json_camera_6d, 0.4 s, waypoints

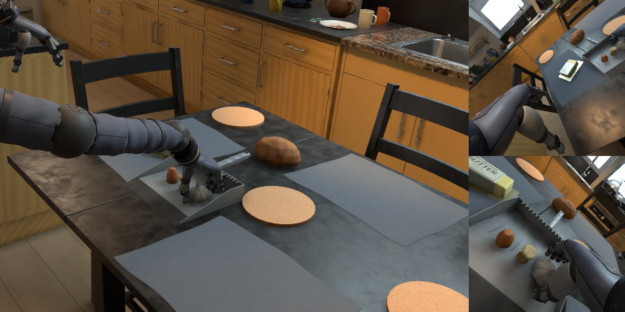R -93 94 1366, -7 90 44, 66 -29 69, 74, tips 15 2 124, 22 91 126, 4 91 126, -13 91 122, -27 89 109. L -520 -241 1401, -7 90 44, -76 24 -61, 96, tips 15 12 123, 21 -106 124, 4 -106 125, -13 -107 122, -28 -104 102. Camera 711, 7 -90 -44
{"right": {"position": [-0.093, 0.094, 1.366], "rotation": [-0.746, -0.338, 0.574, 0.662, -0.286, 0.693], "gripper": 0.074, "thumb": [0.015, 0.002, 0.124], "index": [0.022, 0.091, 0.126], "middle": [0.004, 0.091, 0.126], "ring": [-0.013, 0.091, 0.122], "little": [-0.027, 0.089, 0.109]}, "left": {"position": [-0.520, -0.241, 1.401], "rotation": [0.648, 0.375, -0.664, -0.759, 0.239, -0.606], "gripper": 0.096, "thumb": [0.015, 0.012, 0.123], "index": [0.021, -0.106, 0.124], "middle": [0.004, -0.106, 0.125], "ring": [-0.013, -0.107, 0.122], "little": [-0.028, -0.104, 0.102]}}

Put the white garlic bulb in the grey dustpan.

{"right": {"position": [-0.087, 0.030, 1.331], "rotation": [-0.746, -0.338, 0.574, 0.662, -0.286, 0.693], "gripper": 0.079, "thumb": [0.015, -0.002, 0.124], "index": [0.021, 0.096, 0.126], "middle": [0.004, 0.096, 0.126], "ring": [-0.013, 0.096, 0.122], "little": [-0.028, 0.095, 0.107]}, "left": {"position": [-0.520, -0.241, 1.401], "rotation": [0.648, 0.375, -0.663, -0.759, 0.237, -0.607], "gripper": 0.096, "thumb": [0.015, 0.012, 0.123], "index": [0.021, -0.106, 0.124], "middle": [0.004, -0.106, 0.125], "ring": [-0.013, -0.107, 0.122], "little": [-0.028, -0.104, 0.102]}}
